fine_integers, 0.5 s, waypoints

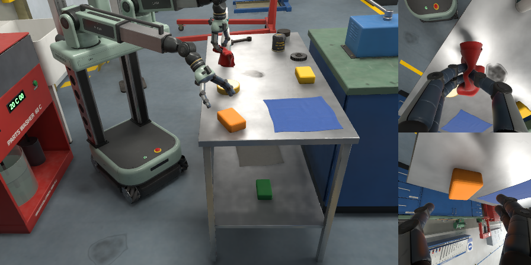R 838 5 895, 74 1 -67, -1 100 0, 116, tips 0 -67 145, 12 66 147, -12 66 147. L 556 292 950, 0 -1 -100, 15 99 -1, 0, tips 0 14 145, 12 -3 147, -12 -3 146. Camera 1688 -818 1553, -63 52 -57, 67 74 -6
83763,530,89488,-127,23023,119,11577,0,-6699,14547,1152,6590,14650,-1151,6586,14657,55591,29208,95034,2284,31303,-182,0,0,1406,14480,1152,-260,14666,-1152,-346,14612

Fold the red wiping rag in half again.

83757,540,89487,-129,23023,119,11589,0,-6666,14537,1151,6648,14617,-1151,6644,14624,55897,31515,91569,2276,31378,-1506,0,0,568,14171,1151,572,14269,-1151,294,14299
